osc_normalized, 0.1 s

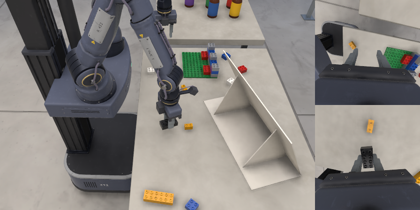R 352 -272 60, 1 0 -100, 38 -93 0, 30. L 328 235 107, 0 0 -100, 99 12 0, 55. Base. Camera 328 -894 851, -2 67 -75, 100 3 0

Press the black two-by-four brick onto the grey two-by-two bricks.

[0.023, 0.087, 0.047, 0.001, 0.005, 0.080, 0.99, 0.000, 0.000, 0.000, 0.000, 0.000, 0.000, -0.01, 0.000, 0.000, 0.000]
